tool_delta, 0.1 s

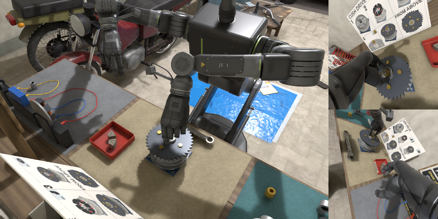R -173 521 746, 0 100 0, 14 0 -99, 59, tips 15 10 124, 24 83 125, 6 84 125, -10 40 66, -21 39 59. L 17 587 481, 0 100 0, 29 0 96, 20, tips 15 -22 124, 15 -72 125, 6 -43 74, -10 -40 66, -21 -39 59. Base. Camera 713, 0 70 71, 100 0 0

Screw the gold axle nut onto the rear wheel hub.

R500500500500500500500t500499500i500500500r500500500l500500500 L500501500500500501498t500498500i500503500m500500500l500500500 B500500500
